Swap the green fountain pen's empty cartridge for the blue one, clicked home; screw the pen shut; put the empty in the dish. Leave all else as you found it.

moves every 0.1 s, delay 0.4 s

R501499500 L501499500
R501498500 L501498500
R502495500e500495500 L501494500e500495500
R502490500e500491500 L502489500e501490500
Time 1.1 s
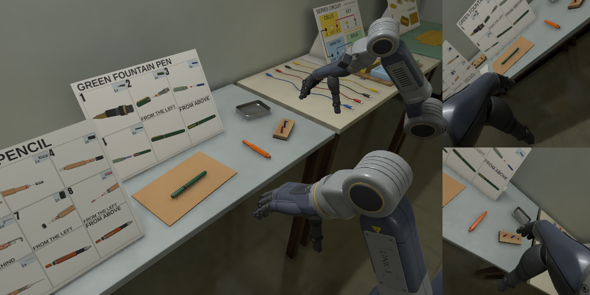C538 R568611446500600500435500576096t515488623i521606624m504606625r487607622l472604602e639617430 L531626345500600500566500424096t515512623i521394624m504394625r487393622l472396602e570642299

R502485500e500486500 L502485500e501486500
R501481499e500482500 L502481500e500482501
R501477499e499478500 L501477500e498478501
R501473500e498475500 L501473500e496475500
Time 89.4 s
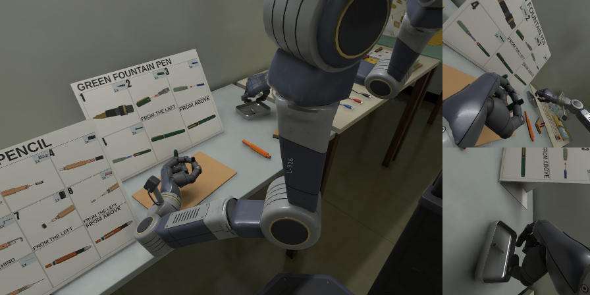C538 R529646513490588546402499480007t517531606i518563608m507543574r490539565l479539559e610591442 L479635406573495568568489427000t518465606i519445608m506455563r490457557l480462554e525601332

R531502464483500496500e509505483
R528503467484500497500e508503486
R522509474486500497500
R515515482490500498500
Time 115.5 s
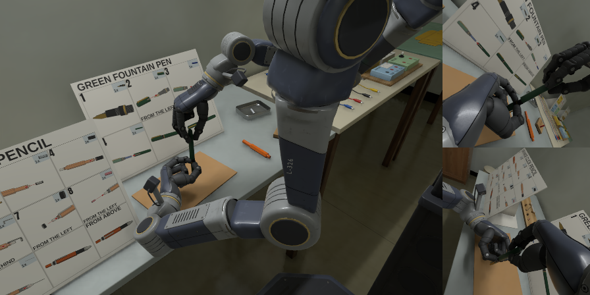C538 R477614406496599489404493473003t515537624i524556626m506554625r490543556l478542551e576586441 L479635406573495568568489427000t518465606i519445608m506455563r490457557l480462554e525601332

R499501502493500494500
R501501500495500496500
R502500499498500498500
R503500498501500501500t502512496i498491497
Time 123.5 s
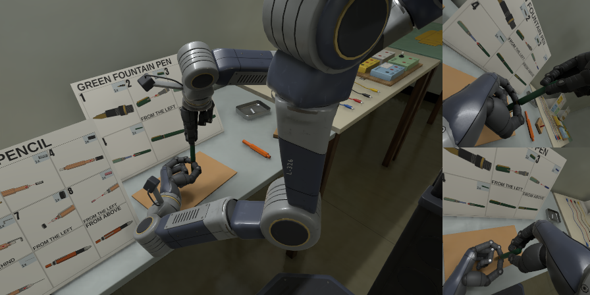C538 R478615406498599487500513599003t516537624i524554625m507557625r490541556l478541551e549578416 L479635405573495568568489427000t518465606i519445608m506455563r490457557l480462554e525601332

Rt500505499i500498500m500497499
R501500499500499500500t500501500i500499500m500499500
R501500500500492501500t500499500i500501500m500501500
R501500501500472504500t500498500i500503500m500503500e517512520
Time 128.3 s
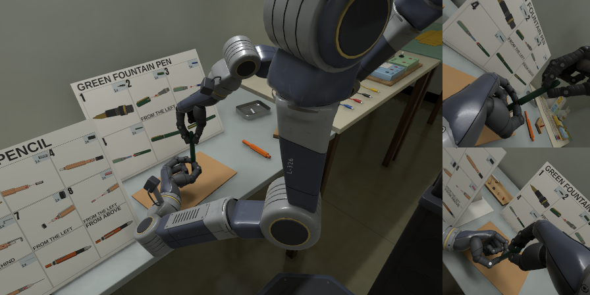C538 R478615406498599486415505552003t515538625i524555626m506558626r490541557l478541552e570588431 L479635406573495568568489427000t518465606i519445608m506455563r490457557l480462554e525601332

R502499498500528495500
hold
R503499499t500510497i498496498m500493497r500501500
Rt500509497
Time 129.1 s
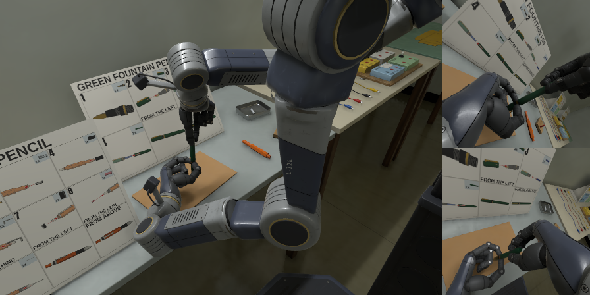C538 R478615405498599487507513599003t515538625i524555625m507558626r490543556l478542551e548576415 L479635405573495568568489427000t518465606i519445608m506455563r490457557l480462554e525601332

R502500500500454506500t500497499i500504500m500504500
R503500501501446507500t500495499i500505500m500505500r500500501l500500501e538522533
R502499501501445508500t500497500i500504500m500503500r500499504l500498503
R501500500501445508500t500498500m500499500l501497504
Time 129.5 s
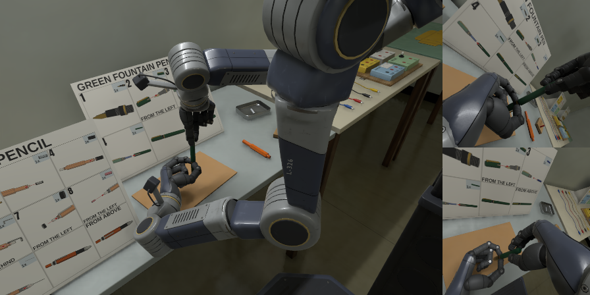C538 R478615405498599487502513599005t515537625i524556626m507558626r490542556l478542551e549577415 L479635405573495568568489427000t518465606i519445608m506455563r490457557l480462554e525601332

R501500499501445508500i499500500r500499507l500499504
R501499499501446508500r500499505l501500503e528504522
R501499501500448508500r500499504l500500502
R501499502500450507500r500500502l500500502
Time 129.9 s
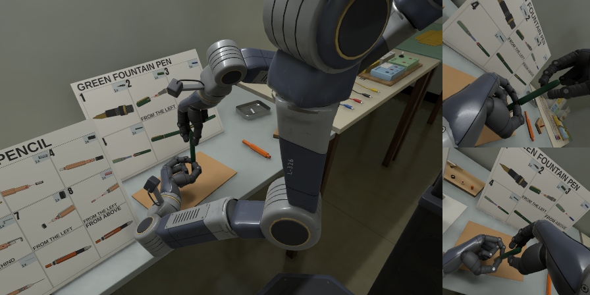C538 R478615406499599487433509573014t515533625i524561625m507563626r490542557l478541552e564586428 L479635406573495568568489427000t518465606i519445608m506455563r490457557l480462554e525601332

R501499501500451507500m500500499r500500502l500500502
R501499501500451506500
R500499501501451506500l501500502
R500499501500449507500
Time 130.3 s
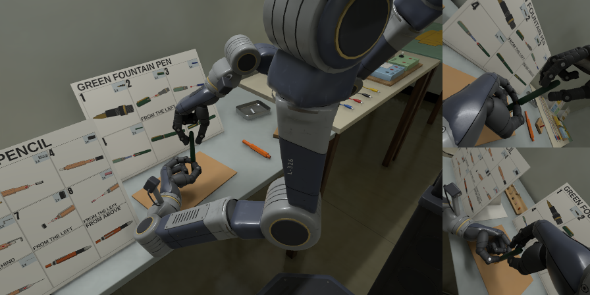C538 R478615405498599487400499502013t515532625i524561626m507561626r490540564l478540556e576588437 L479635405573495568568489427000t518465606i519445608m506455563r490457557l480462554e525601332

R500499501500447507500
R500498500500446507500l500499501
R500498499500448507500
R500498499500459506500
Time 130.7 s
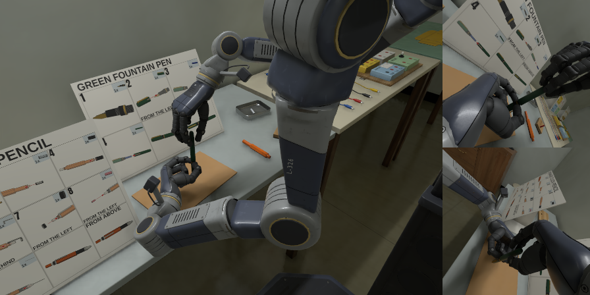C538 R478616405498599488432490427013t515532625i523561625m507561625r490540566l478540558e567578446 L479635406573495568568489427000t518465606i519445608m506455563r490457557l480462554e525601332

R501498499500479503500
hold
hold
Rt500501500
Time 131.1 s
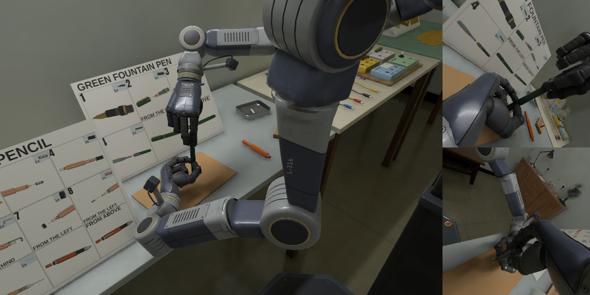C538 R478615405498599487504487401013t515532625i523561625m507561625r490540566l478539560e548564440 L479635406573495568568489427000t518465606i519445608m506455563r490457557l480462554e525601332

hold
Rt500504500i500496500m500497500
Rt500506500i500495500m500496500
Ri500494500m500496501
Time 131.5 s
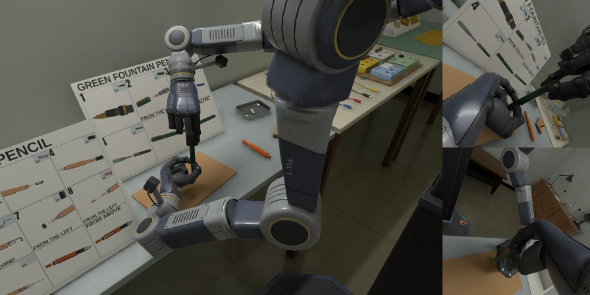C538 R478615405498599487515487402014t515532625i523561625m507561625r490540566l478539560e547563439 L479635405573495568568489427000t518465606i519445608m506455563r490457557l480462554e525601332

R502499500500501500500t500500499i500494500m500495501
R502499500500504500500i500494500m499500500
R502500501500520498500t500507498i500498499m500498498e520515514
R502501501500538495500t501513497i499499498m500497498r500500498l501501498
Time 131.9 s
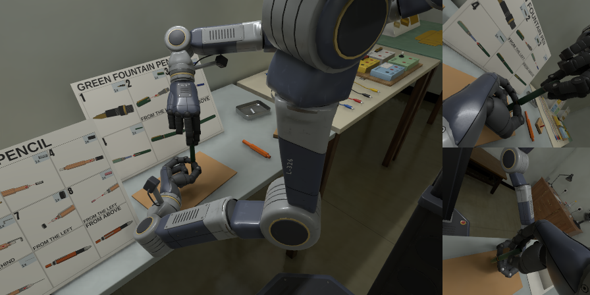C538 R478615405498599487514487402008t515535625i524558626m507559625r490540566l478539560e547563439 L479635405573495568568489427000t518465606i519445608m506455563r490457557l480462554e525601332

R503500500499549493500t501515496i499497497m500495497r500500497
R503499499499554493500i498495497m499493497l501501497
R502499498499553494500t501511497i498493498r500500497
R501499498498551494500i498494498r500500497l500500498e533529487
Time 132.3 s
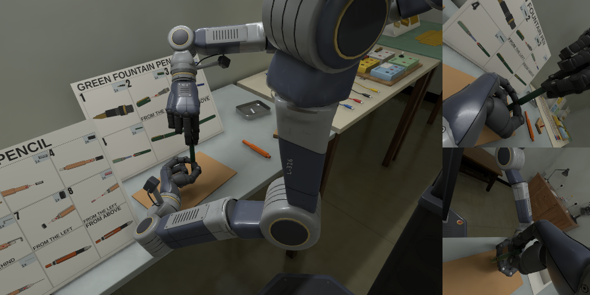C538 R478615405498599487501487401006t515534624i524553626m506557626r490540566l478539560e551565441 L479635405573494568568489427000t518465606i519445608m506455563r490457557l480462554e525601332

R501499499498551494500t502511497l500500498
R501500499499551494500r500500497l500500498
R500500499500550493500e503516474
R500500499499551493500i499495498r500501497l500501498
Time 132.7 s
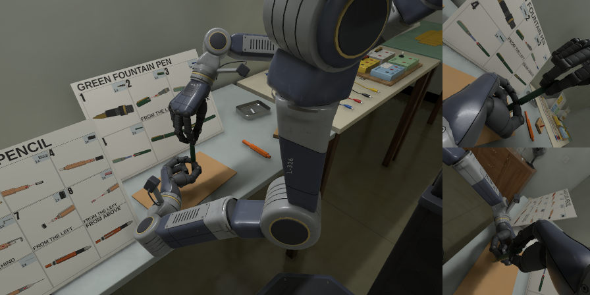C538 R478615406498599488431490428003t515538624i523554625m506558625r490540563l479540557e570580445 L479635406573495568568489427000t518465606i519445608m506455563r490457557l480462554e525601332

R501500499499553493500
R501500500500554492500
R500500500500555491500r500501498l500501498
R500500499500555492500
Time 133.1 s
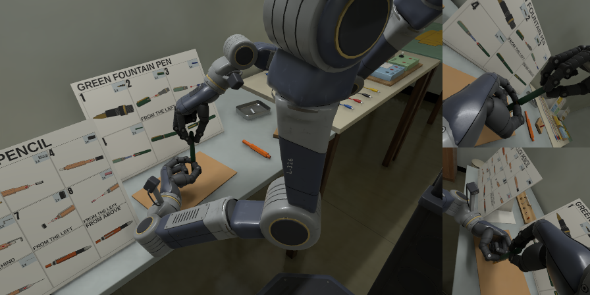C538 R478615406498599486400497495003t515538625i523554625m506557625r490540560l479540554e577589435 L479635406573495568568489427000t518465606i519445608m506455563r490457557l480462554e525601332

R501500499500555492500
R502499499500555491500r499501499
R503499498500549492500
R503499498500528495500
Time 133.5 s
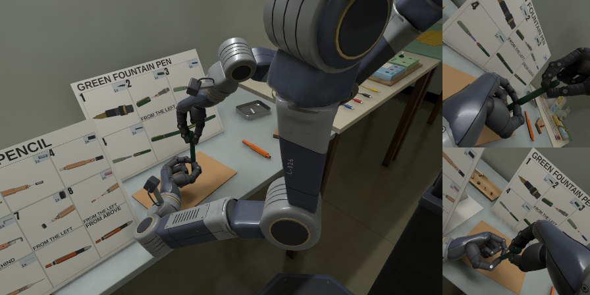C538 R478615406497599486435509576003t515538625i523554625m506557625r490541557l478541552e562587423 L479635406573495568568489427000t518465606i519445608m506455563r490457557l480462554e525601332

hold
hold
R502499500500500500500
hold
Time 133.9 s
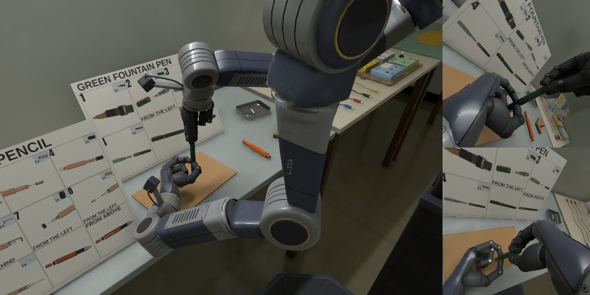C538 R478615405498599487504513599003t515538625i523554625m506557625r490542556l478542551e549578412 L479635405573495568568489427000t518465606i519445608m506455563r490457557l480462554e525601332

hold
R501500499500499500500t501508497i499497499m500496498
R501500500500495501500t500502500i500499500m500499500
R501500501500476504500t500499500i500501500m500501500
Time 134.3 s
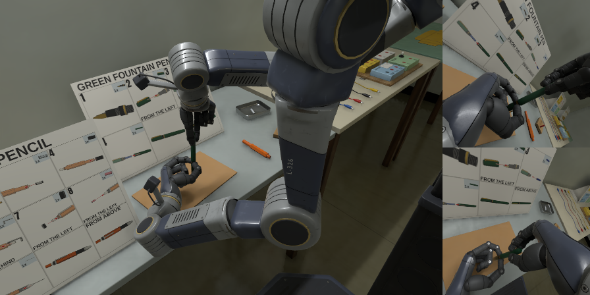C538 R478615406498599487507513599003t515538625i523554625m506557625r489542556l478542551e549578412 L479635406573495568568489427000t518465606i519445608m506455563r490457557l480462554e525601332

R502500501500456506500t500498500i500502500m500503500e530521527
R503500500501447507500t500497500i500504500m500504500
R503500499501445508500t500497500m500504500
R502500499501445508500m500501500
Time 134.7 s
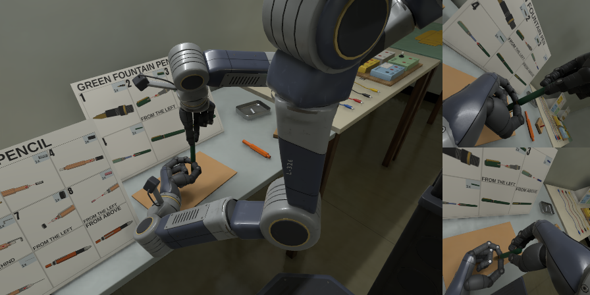C538 R478615405498599487504513599004t515537625i524555625m506557625r489542556l478542551e549578413 L479635405573495568568489427000t518465606i519445608m506455563r490457557l480462554e525601332

R501499500501445508500e535512521
R501499500501446508500i500501500r500499502l500499501
R501500501501448508500r501497503l500500503
R501499501500449507500i500501500r500499506l500499504
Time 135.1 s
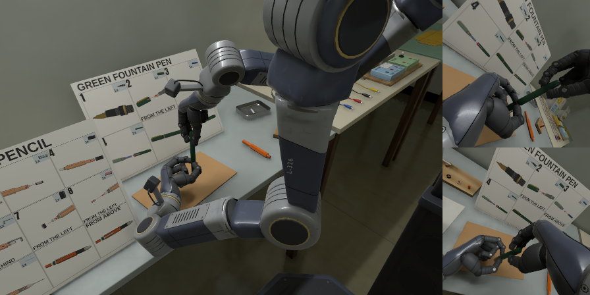C538 R478616405499599487428508569012t515533625i524559626m506562625r489542556l478542551e568589426 L479635406573495568568489427000t518465606i519445608m506455563r490457557l480462554e525601332

R501499501500449507500i500501500r500499504
R500499501500450507500r500500503l501498505
R500499501500450507500r500500502l501498503
R500499501500449507500r500500502l501499503
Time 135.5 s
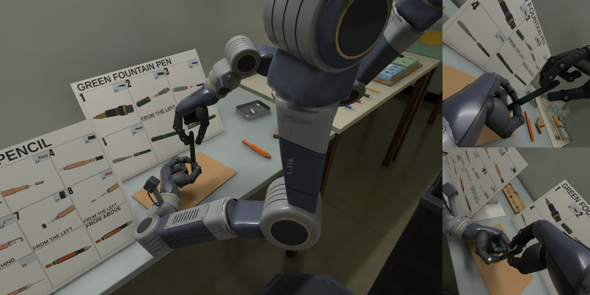C538 R478616405498599488400499506012t515533625i524560626m506561625r490541558l478541552e576591432 L479635405573495568568489427000t518465606i519445608m506455563r490457557l480462554e525601332

R500499500500447507500r500500502
R500498499500446507500r500500502l500500502
R500497499500448507500r500500502
R500497499500457506500r500500502
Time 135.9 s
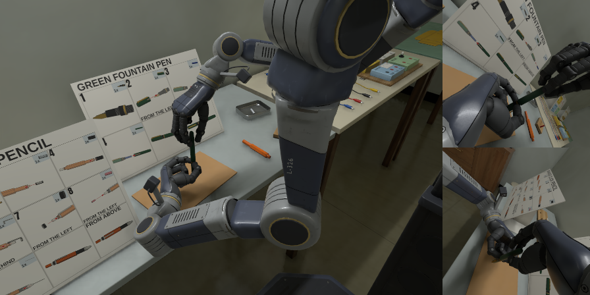C538 R478616405498599488431490428013t515533625i524560626m506561625r490540563l478539558e568581442 L479635406573495568568489427000t518465606i519445608m506455563r490457557l480462554e525601332

R501497499500477503500t500500499
hold
hold
hold
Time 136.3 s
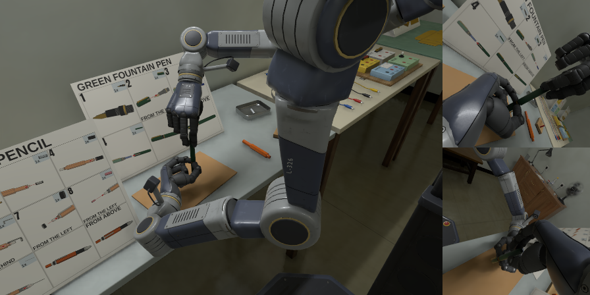C538 R478616405498599487494487401013t515533625i524561626m506561625r490540565l478539560e553569440 L479635406573495568568489427000t518465606i519445608m506455563r490457557l480462554e525601332

hold
Rt500502500i500497500m501498500
Rt500504500i500494500m501495500
R502499500500501500500
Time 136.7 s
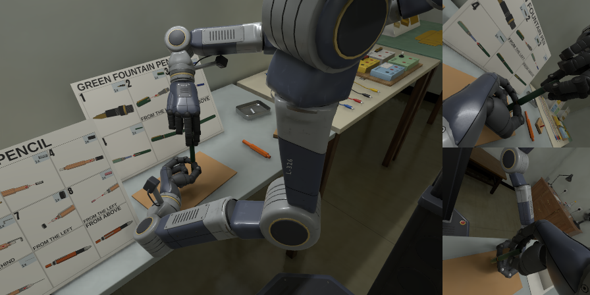C538 R478615405498599486514487402013t515533624i524561626m506561625r490540566l478539560e547564437 L479635405573495568568489427000t518465606i519445608m506455563r490457557l480462554e525601332

R502499500500505500500t500499500i500494500m500495500
R502500500500522497500t500501500m500499500
R502501500500540495500t500506499i499498499m499498499r500500499l501500499e538531518
R503500500499550494500t501512497i499498498m499497498r500500497l501500497
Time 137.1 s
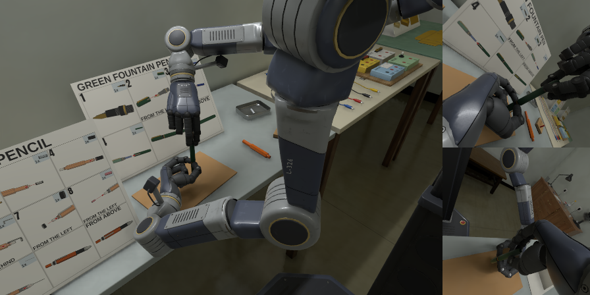C538 R478615405498599487514487402008t515534624i524557626m507558625r490540566l478539560e547564438 L479635405573495568568489427000t518465606i519445608m506455563r490457557l480462554e525601332

R503499499499553493500t502513496i499497498m499495497
R502499499498553493500t502511496i499496498r500500497
R501499499498551494500i499494498m500493497r500500497l501500497
R500499499499550494500
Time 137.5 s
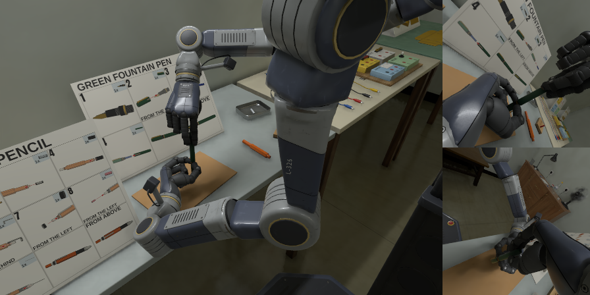C538 R478616405498599488482488402006t515534625i524553626m507557626r490540566l478539560e556571442 L479635405573495568568489427000t518465606i519445608m506455563r490457557l480462554e525601332

R500499498499550494500r500500497
R501498498499550493500i499496499r500501497l500500498e504514475
R501499499499551493500
R501500499500553492500t501511497r500501498l500501498
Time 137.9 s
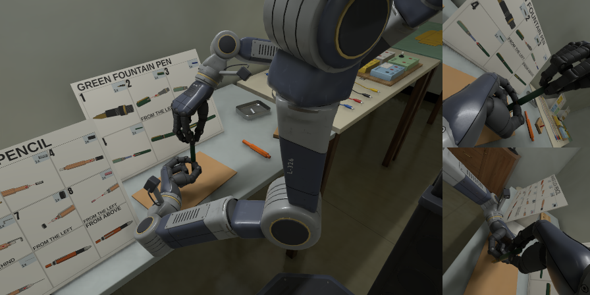C538 R478616406498599487417491444003t515537624i524554625m506557625r490540562l479539557e573585441 L479635406573495568568489427000t518465606i519445608m506455563r490457557l480462554e525601332

R501500499500554492500
R500499499500555492500r500501498l500501498
R501499500500555492500
R501499499500555492500
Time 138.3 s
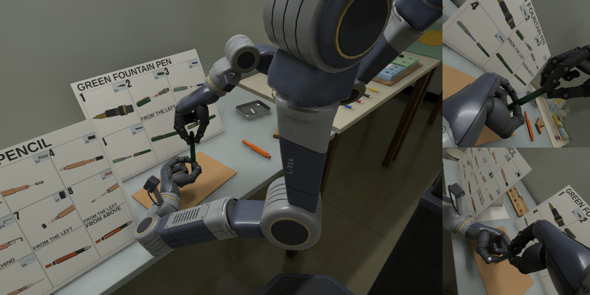C538 R478615405498599486401500516003t515536624i524553625m506557625r490540559l479539554e576591431 L479634406573495568568489427000t518465606i519445608m506455563r490457557l480462554e525601332

R501499499499556491500r499501499l500501499
R502498498499547492500
R503498497500525496500
hold
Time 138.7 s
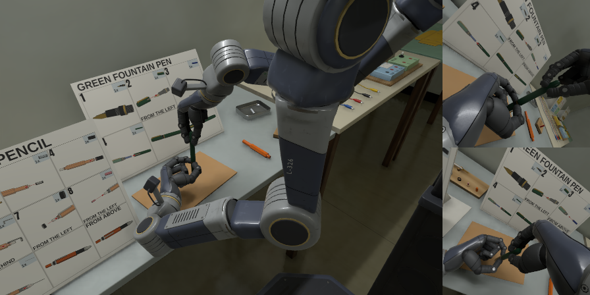C538 R478615406497599486445510583003t515537624i524553625m506557625r490541557l479540552e562587422 L479635406573495568568489427000t518465606i519445608m506455563r490457557l480462554e525601332

hold
hold
R501499500
hold
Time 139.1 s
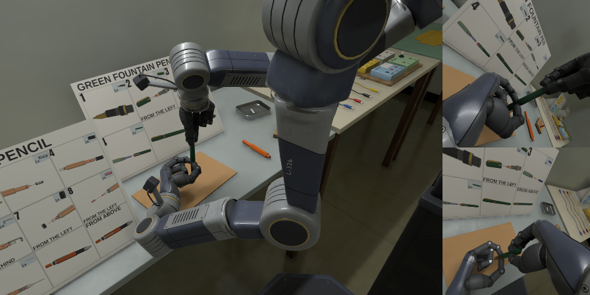C538 R478615405498599487506513599003t515537624i524553625m506557625r490542556l478541551e549578412 L479635405573495568568489427000t518465606i519445608m506455563r490457557l480462554e525601332

hold
R501499500
hold
hold
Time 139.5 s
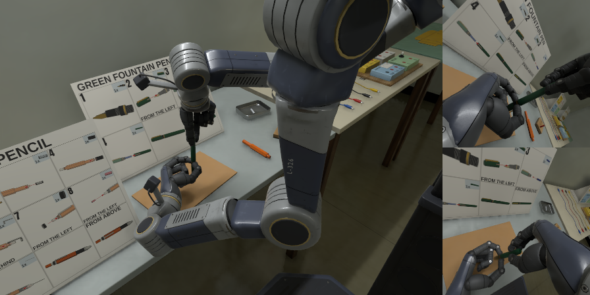C538 R478615405498599487506513599003t515537624i524553625m506557625r490542556l478541551e549578412 L479635406573495568568489427000t518465606i519445608m506455563r490457557l480462554e525601332

R501499500t501509497r500501500
R501499500500496500500t500504499i499498499m500497499
R501500500500477503500t500499500i500501500m500501500r500499500
R502500501501456506500t500498500i500502500m500502500r500499500e529522527
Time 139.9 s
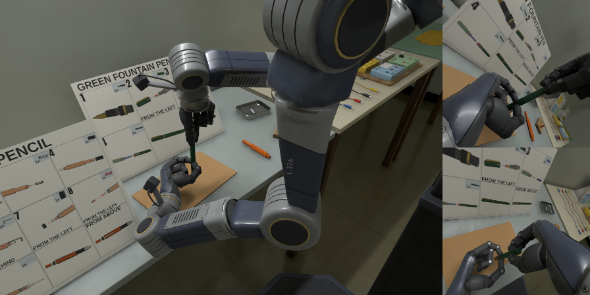C538 R478615405498599487506513599003t515537624i524553625m506557625r490542556l478541551e549578412 L479635405573495568568489427000t518465606i519445608m506455563r490457557l480462554e525601332

R503499500501447507500t500497500i500503500m500504500
R503499500501445507500t500497500i500503500m500504500
R502500500501445508500
R501500499501446508500t500500499m500501500
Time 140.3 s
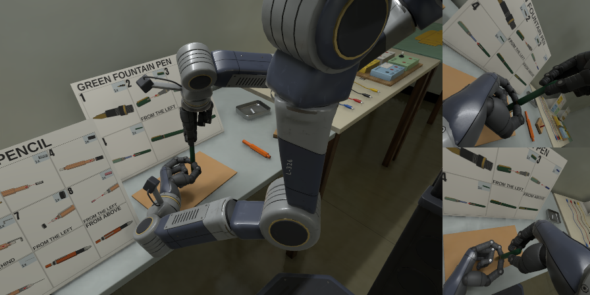C538 R477616406498599487472512595006t515535624i524555626m506558625r490541556l478541551e555583418 L479635405573495568568489427000t518465606i519445608m506455563r490457557l480462554e525601332

R501499500501447507500t500501500i500503500r500500502l500499501
R501499501500447507500r500501504l500499503e518499521
R501500501500448507500r500499505l501497504
R501500502500450507500r500499503l501499505
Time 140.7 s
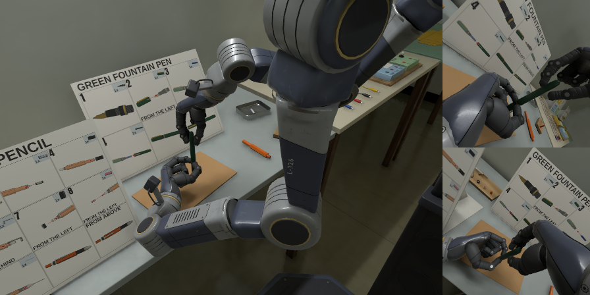C538 R478616405498599487415506553012t515532624i524558626m506561625r490541556l478541551e568590425 L479635406573495568568489427000t518465606i519445608m506455563r490457557l480462554e525601332

R501500501500450507500r500497504
R501500501500449507500r500498503l500500503
R500500501500447507500r500499503
R500499500500445507500l500500502
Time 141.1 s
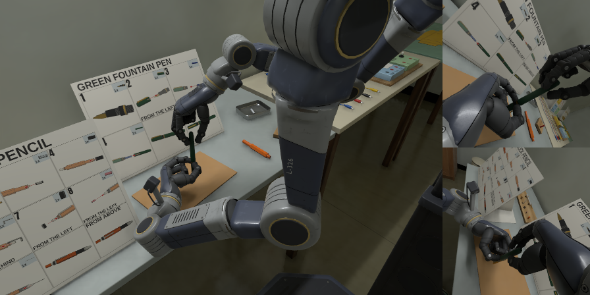C538 R478615405499599488403496477013t515533624i524560626m506561625r490541560l478539554e576590434 L479635406573495568568489427000t518465606i519445608m506455563r490457557l480462554e525601332

R500498499500446507500r500501501
R500498499500449506500r500501501
R501497499500459505500r500501501l501500501
R501497499500479503500r500501501
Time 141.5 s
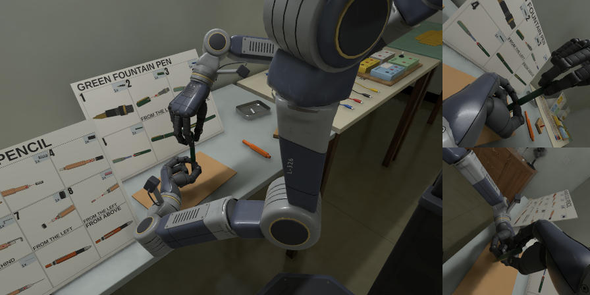C538 R478616406498599488448489415013t515533624i524560626m506561625r490539564l478539558e568581441 L479635406573495568568489427000t518465606i519445608m506455563r490457557l480462554e525601332

hold
Rr500500501
hold
hold
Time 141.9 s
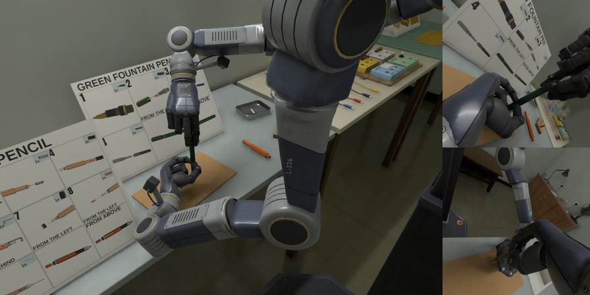C538 R477615405498599487512487402013t515533624i524560626m506561625r490540565l479539559e548565438 L479635405573495568568489427000t518465606i519445608m506455563r490457557l480462554e525601332

R501500499t500504500i499496500m500496500
R501500498500501500500t500505500i499494500m500495500
R501501498t500505500m500495500
R502501499500505500500t500500499i500494500m500494500
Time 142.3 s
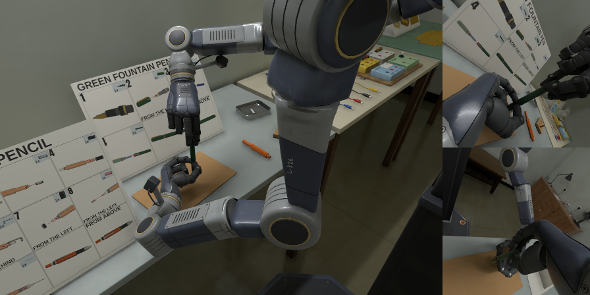C538 R478615405498599487513487402013t515533624i524560626m506561625r490540566l479539560e547564437 L479635406573495568568489427000t518465606i519445608m506455563r490457557l480462554e525601332

R502502500500522498500t500503499i500498499m500499499
R503502500500540495500t501508497i499497498m500498498r500500499l500500499e539532517
R503501500499550493500t502514496i499497498m500497497r500500497l500500497
R502500500498553493500t502514496i499496498m500495498
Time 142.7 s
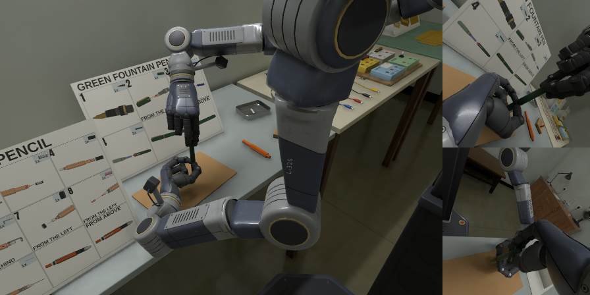C538 R477616405498599487512487402006t515535625i524556626m506557626r490540566l479539560e547564437 L479635405573495568568489427000t518465606i519445608m506455563r490457557l480462554e525601332

R502500499499553494500r500500497
R502499498499551494500t502511497i499494498m499494498r500500497l501501497
R501500498499550494500m499493497
R501500499499550494500r500500497
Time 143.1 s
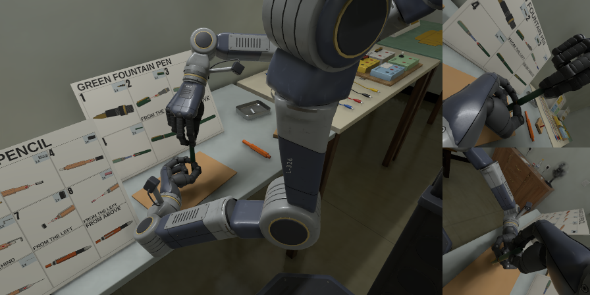C538 R478616405499599487453488413004t514537624i524555625m507557625r490540564l479539558e561576442 L479635406573495568568489427000t518465606i519445608m506455563r490457557l480462554e525601332

R501500499499550494500r500500497l500500498e504515474
R501500500500551493500
R501501499500553492500r500501497l500500498
R500500499500554492500
